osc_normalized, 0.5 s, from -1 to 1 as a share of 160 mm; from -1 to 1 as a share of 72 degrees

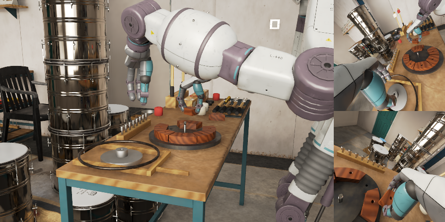R 487 -37 95, 0 -1 -100, 96 -26 0, 46, tips 21 26 153, 29 92 154, 5 93 154. L 520 401 215, 0 0 -100, -64 76 0, 50, tips 21 -23 153, 29 -93 154, 6 -93 154. Camera 103 1283 390, 34 -91 -22, -94 -35 1

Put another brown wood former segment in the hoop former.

[-0.144, 0.102, -0.005, 0.002, 0.001, 0.270, 0.47, 0.000, 0.000, 0.000, 0.000, 0.000, 0.000, 0.000, 0.000, 0.000, 0.000, 0.000, 0.000, 0.000, 0.000, 0.000, 0.16, 0.000, 0.000, 0.000, 0.000, 0.000, 0.000, 0.000, 0.000, 0.000]
